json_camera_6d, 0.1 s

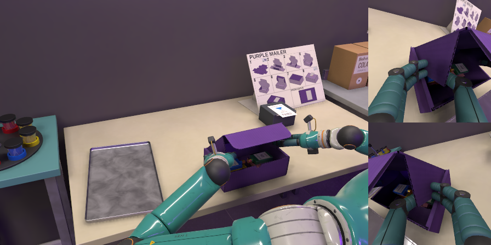R 331 71 1128, -74 11 67, 66 -9 74, 2, tips 0 -9 145, 12 10 146, -12 11 147. L 121 112 1061, 16 -7 98, 96 -24 -17, 8, tips 0 14 146, 12 -11 146, -12 -11 146. Base. Camera 713, -1 -88 -48
{"right": {"position": [0.331, 0.071, 1.128], "rotation": [-0.141, -0.990, 0.006, 0.663, -0.090, 0.744], "gripper": 0.002, "thumb": [0.000, -0.009, 0.145], "index": [0.012, 0.010, 0.146], "middle": [-0.012, 0.011, 0.147]}, "left": {"position": [0.121, 0.112, 1.061], "rotation": [-0.250, -0.968, -0.031, 0.955, -0.241, -0.170], "gripper": 0.008, "thumb": [0.000, 0.014, 0.146], "index": [0.012, -0.011, 0.146], "middle": [-0.012, -0.011, 0.146]}, "base": [0.000, 0.000, 0.000]}

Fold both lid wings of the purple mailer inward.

{"right": {"position": [0.330, 0.072, 1.130], "rotation": [-0.145, -0.989, 0.016, 0.656, -0.084, 0.750], "gripper": 0.000, "thumb": [0.000, 0.004, 0.139], "index": [0.012, 0.004, 0.144], "middle": [-0.012, -0.003, 0.142]}, "left": {"position": [0.120, 0.113, 1.063], "rotation": [-0.249, -0.968, -0.028, 0.956, -0.241, -0.168], "gripper": 0.013, "thumb": [0.000, 0.015, 0.146], "index": [0.012, -0.014, 0.147], "middle": [-0.012, -0.015, 0.147]}, "base": [0.000, 0.000, 0.000]}
